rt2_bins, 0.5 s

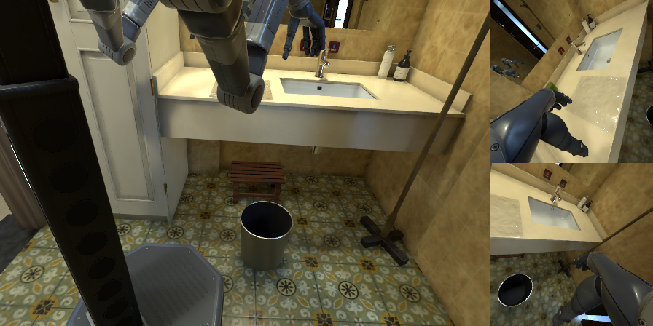R 515 -97 1036, 0 0 -100, 100 0 0, 96, tips 15 -12 123, 21 106 124, 4 106 125, -13 107 122, -28 104 102. L 503 348 1034, 8 1 -100, -99 -11 -8, 90, tips 15 4 125, 21 -100 126, 4 -102 125, -12 -100 122, -28 -99 105. Camera -177 -577 1174, 61 58 -54, 72 -69 6

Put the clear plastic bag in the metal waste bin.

0 128 65 128 128 128 128 0 128 128 128 128 128 128 128 128 128 128 128 128 128 128 128 217 112 122 128 125 145 52 128 130 127 128 131 127 128 134 128 128 132 128 128 132 129
